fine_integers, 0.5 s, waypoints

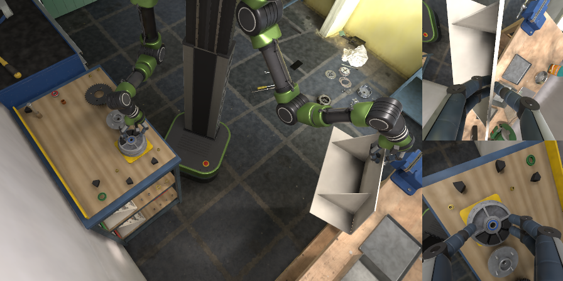R 434 -169 1006, 32 -9 -94, 61 -74 28, 55, tips 0 -37 145, 12 35 147, -12 36 146. L 341 781 1345, 2 23 -97, 7 97 23, 0, tips 0 6 145, 12 -7 146, -12 -8 146. Base. Camera 904 296 2176, -44 -9 -89, -33 94 7
43401,-16909,100594,27333,10169,3986,5539,0,-3697,14542,1152,3525,14670,-1151,3580,14640,34060,78141,134467,1151,31105,3563,0,0,631,14484,1152,-736,14603,-1151,-756,14608,0,0,0

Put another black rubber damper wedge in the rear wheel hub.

44315,-14437,100564,21117,17741,6334,5568,0,-3723,14544,1152,3560,14674,-1151,3588,14670,34099,78114,134553,1154,31111,3559,0,0,-1483,13283,1152,1323,13449,-1151,1328,13428,7,11,2
